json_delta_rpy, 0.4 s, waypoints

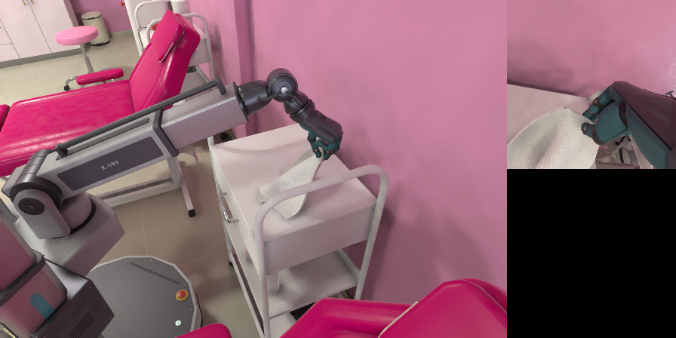R 421 -630 900, 0 0 -100, 22 -97 0, 2, tips 15 33 123, 24 49 119, 9 51 124, -8 28 68, -16 30 58. Camera -300 -795 1453, 68 36 -63, 42 -90 -7

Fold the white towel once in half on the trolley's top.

{"arm": {"position": {"x": 22.5, "y": -0.5, "z": 70.0}, "rotation": {"roll": 0.1, "pitch": 0.1, "yaw": -0.2}, "grip": 0.00, "thumb": {"thumb_x": 3.0, "thumb_y": 23.4, "thumb_z": -8.6}, "index": {"index_x": -3.1, "index_y": -7.0, "index_z": -3.0}, "middle": {"middle_x": -4.1, "middle_y": -13.3, "middle_z": -6.5}, "ring": {"ring_x": 0.0, "ring_y": 0.2, "ring_z": -4.6}, "little": {"little_x": 0.3, "little_y": 0.5, "little_z": -0.5}}}
